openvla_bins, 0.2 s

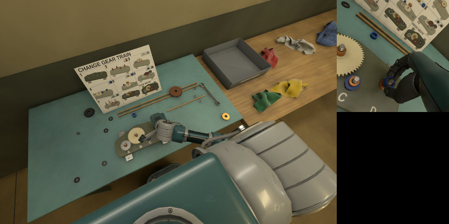R -67 79 742, 1 42 91, -42 -82 38, 20, tips 15 26 125, 23 61 125, 6 60 125, -11 43 56, -22 42 51. Base. Camera 1615, 0 -45 -90

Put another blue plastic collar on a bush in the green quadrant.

128 128 128 128 129 127 13 128 128 128 128 128 128 128 128 128 128 128 128 128 128 128 128 128 128
